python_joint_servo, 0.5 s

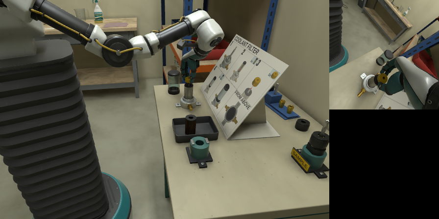R joints 47 11 61 47 -108 -82, 560 -227 130, 0 0 -100, 2 100 0, 24, tips 14 26 124, 23 65 125, 5 66 125, -10 43 56, -22 42 51. Torso joints 461. Base. Camera 109 -951 491, 36 78 -52, 90 -43 -2
arm.servo_j([0.827, 0.197, 1.064, 0.820, -1.880, -1.434])
arm.gripper.move(0.024)
arm.move_thumb(0.014, 0.026, 0.124)
arm.move_index(0.023, 0.065, 0.125)
arm.move_middle(0.005, 0.066, 0.125)
arm.move_ring(-0.010, 0.043, 0.056)
arm.move_little(-0.022, 0.042, 0.051)
torso.move(0.461)
base.move(0.000, 0.000, 0.000)

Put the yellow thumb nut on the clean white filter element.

arm.servo_j([0.823, 0.194, 1.040, 0.811, -1.859, -1.454])
arm.gripper.move(0.009)
arm.move_thumb(0.016, 0.046, 0.119)
arm.move_index(0.022, 0.054, 0.122)
arm.move_middle(0.005, 0.056, 0.122)
arm.move_ring(-0.010, 0.043, 0.055)
arm.move_little(-0.021, 0.041, 0.052)
